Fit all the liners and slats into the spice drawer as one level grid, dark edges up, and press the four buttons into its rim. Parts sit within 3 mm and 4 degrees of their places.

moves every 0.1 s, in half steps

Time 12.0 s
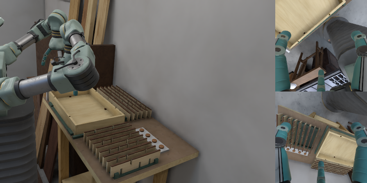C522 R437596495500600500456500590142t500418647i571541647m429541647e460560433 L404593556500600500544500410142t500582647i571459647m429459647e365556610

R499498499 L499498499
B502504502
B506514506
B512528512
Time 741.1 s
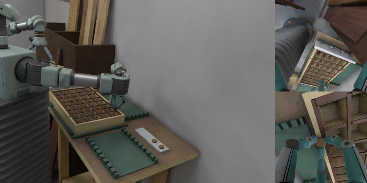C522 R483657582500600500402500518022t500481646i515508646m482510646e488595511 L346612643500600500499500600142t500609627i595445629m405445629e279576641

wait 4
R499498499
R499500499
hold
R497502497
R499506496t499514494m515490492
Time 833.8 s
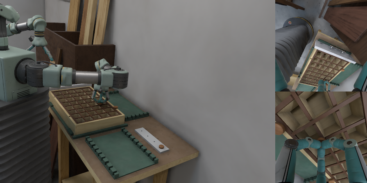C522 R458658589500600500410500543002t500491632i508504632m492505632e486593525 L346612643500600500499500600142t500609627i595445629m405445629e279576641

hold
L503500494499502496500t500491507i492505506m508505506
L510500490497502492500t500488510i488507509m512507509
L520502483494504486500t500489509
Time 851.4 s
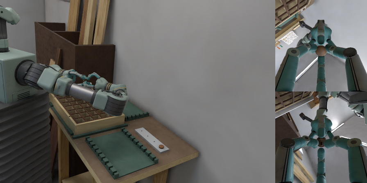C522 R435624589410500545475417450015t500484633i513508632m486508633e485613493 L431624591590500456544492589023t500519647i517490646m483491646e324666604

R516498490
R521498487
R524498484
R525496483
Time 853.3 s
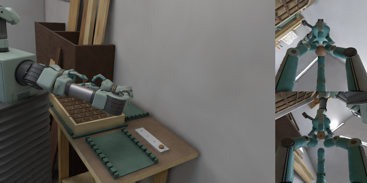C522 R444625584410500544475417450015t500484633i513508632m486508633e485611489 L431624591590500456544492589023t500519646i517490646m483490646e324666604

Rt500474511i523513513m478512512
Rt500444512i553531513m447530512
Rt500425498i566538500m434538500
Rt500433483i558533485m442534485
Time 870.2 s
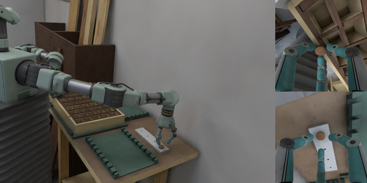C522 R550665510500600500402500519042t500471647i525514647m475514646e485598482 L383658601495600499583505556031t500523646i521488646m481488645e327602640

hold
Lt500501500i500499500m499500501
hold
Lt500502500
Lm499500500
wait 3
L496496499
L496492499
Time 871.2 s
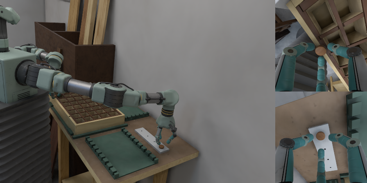C522 R550665510500600500402500519042t500471647i525514647m475514646e485598482 L382658601495600499583505556036t500526646i522487646m477487647e327602640

L496488499
L497484500499500499500
L497484500
L497484500500500497500
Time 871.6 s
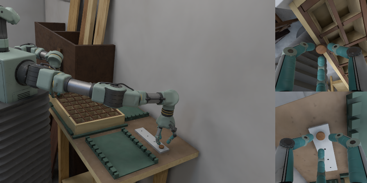C522 R550665510500600500402500519042t500471647i525514647m475514646e485598482 L382656601495600499583505556036t500526646i522487646m477487647e326601641

L496486499501500496500
L496486499503500494500
L496486499501500493500
L496486499
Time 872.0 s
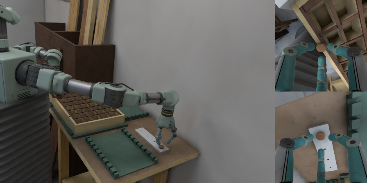C522 R550665510500600500402500519042t500471647i525514647m475514646e485598482 L382654601498600500583502556036t500526646i522487646m477487647e325600641

L496488499
L496490499500500497500
hold
hold
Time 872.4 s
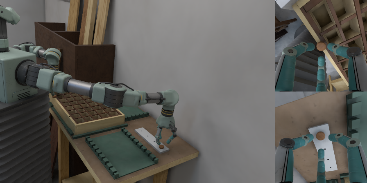C522 R550665510500600500402500519042t500471647i525514647m475514646e485598482 L382653601500600500583500556036t500526646i522487646m477487647e324599641

hold
L497498500t500498500i499501500m502501500
Lt500490500i492505500m509505500
Lt500489500i491506500m510506500
L497500500t500489500i490506500m511506500
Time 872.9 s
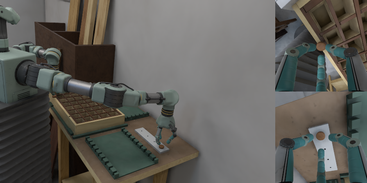C522 R550665510500600500402500519042t500471647i525514647m475514646e485598482 L382652601500600500583500556022t500518646i517490647m483490647e324599641

Lt500498500i497502499m503502499
Lt500491496i488507494m513507493
Lt500496500i496502500m503502500
Lt500492497i490506495m511506495
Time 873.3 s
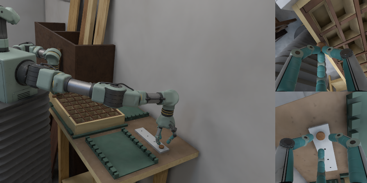C522 R550665510500600500402500519042t500471647i525514647m475514646e485598482 L382653601500600500583500556002t500510644i508496644m493496644e324599641

Lt500503502i504498503m496498503
Lt500497499i496502498m504502498
Lt500490495i487507492m513507492
Lt500501500i500500501m500500501
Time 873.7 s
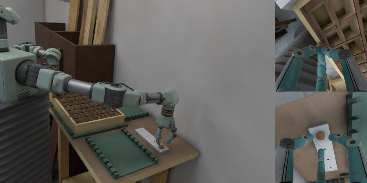C522 R550665510500600500402500519042t500471647i525514647m475514646e485598482 L382653601500600500583500556000t500508645i506497644m494497644e324599641

Lt500496498i494503497m507504497
L497500500t500502501i501499501m499499501
L496502499t500496498i495502497m505503497
Lt500502502i502498502m497498502
L497502497
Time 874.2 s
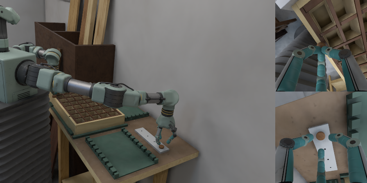C522 R550665510500600500402500519042t500471647i525514647m475514646e485598482 L382653601500600500583500556002t500510646i508496646m493496646e324600641

L499502499
L499502499m499499500
L499502499
L497502500
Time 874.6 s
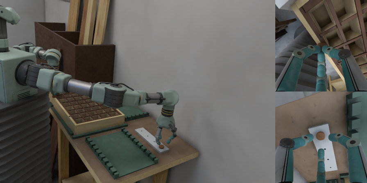C522 R550665510500600500402500519042t500471647i525514647m475514646e485598482 L382654601500600500583500556005t500511647i509495647m491495647e324600641

L497502500
L497502500
L496502499
L496502499
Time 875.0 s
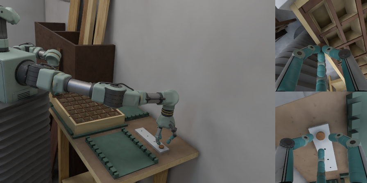C522 R550665510500600500402500519042t500471647i525514647m475514646e485598482 L382655601500600500583500556005t500511647i509495647m491495646e324601641

L497502497
L499502499
L499504499
L499506499
L499508499i501500500
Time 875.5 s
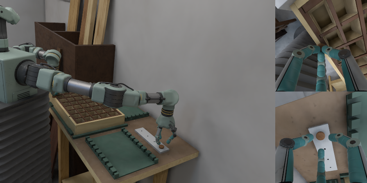C522 R550665510500600500402500519042t500471647i525514647m475514646e485598483 L382655601500600500583500556005t500510646i509494646m491495646e324601641

hold
L499510499500500500500i501501500
Lt500501500
L499512499
hold
L499512499
L499514499i501501501m499500501
Lt500498499i497503498m503502498
Lt500494498i493505496m507504496
Lt500494497i492505495m508505495
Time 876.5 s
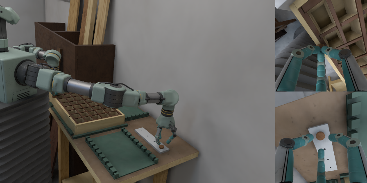C522 R550665510500600500402500519042t500471647i525514647m475514646e485598483 L382655601501600500583499556001t500508645i507495645m493496645e324601641

Lt500494498i492505496m508505496
L493510496t500496498
Lt500495498
L493508496t500496498
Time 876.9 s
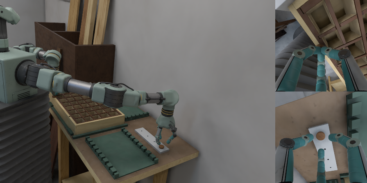C522 R550665510500600500402500519042t500471647i525514647m475514646e485598483 L383655601501600500583499556000t500508645i506496645m494497645e324601641

L494506497i494503497m506503497
L494500497t500497499i495503497m505503497
L494494497
L494486497i496502498
L496480496t500502502i503498502m497498502
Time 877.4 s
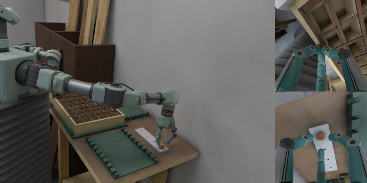C522 R550665510500600500402500518042t500471647i525514647m475514646e485598482 L382654601500600500583500556000t500508645i507497645m494497645e324601641

L497476497
L499504499t500502501
L497512500
hold
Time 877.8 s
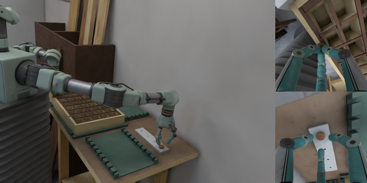C522 R550665510500600500402500519042t500471647i525514647m475514646e485598482 L382654601500600500583500556005t500510647i509495646m491495646e324600641

hold
hold
L493488501500498500500t500509500i507496500m493495500
L490474504500494500500t500517500i515491500m485491500
L486456509500490500500t500522500i521488500m479488500
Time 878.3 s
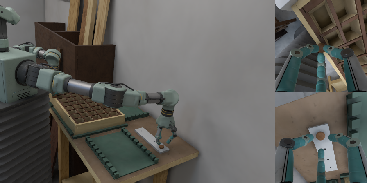C522 R550665510500600500402500518042t500471647i525514647m475514646e485598482 L382654601500600500582500557018t500518647i514492646m486492646e324600641

L483440511500488500500t500525500i524486500m476486500
L479426516500484500500t500527500i525486500m475486500
L475416517500482500500t500528500i525486500m475486500
L466416523500478500500t500526500i525486500m475486500
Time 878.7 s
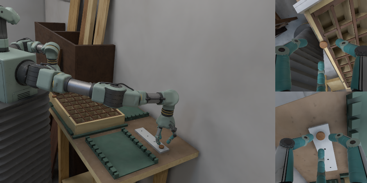C522 R550665510500600500402500519042t500471647i525514647m475514646e485598482 L379642604500600500577500564084t500551647i543476647m457476647e320592643

L456420530500474500500t500527500i524486500m475486500
L448434535501472501500t500517499i517490499m483490499
L441448540501470501500t500510499
L435464543500468500500t500504499
